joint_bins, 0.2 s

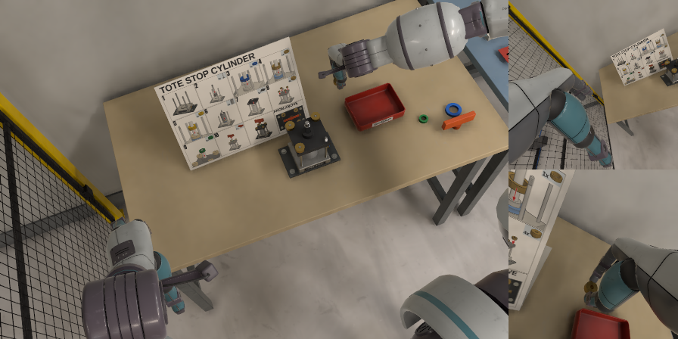R joints 124 32 -116 93 56 -67 97, 851 -136 117, -1 0 -100, 92 -39 -1, 10, tips 22 35 153, 24 77 155, 9 55 79. L joints 42 84 43 114 93 -112 22, 434 550 596, 0 0 -100, -100 0 0, 119, tips 21 14 152, 30 -130 154, 6 -130 154. Torso joints 447. Base. Camera 121 445 1350, 44 -14 -89, -52 -85 -12

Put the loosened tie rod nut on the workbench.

121 130 125 110 127 152 107 0 128 128 128 128 128 128 128 128 128 128 128 128 128 128 128 128 255 128 128 128 128 128 128 128 128 128 128 128 128 128
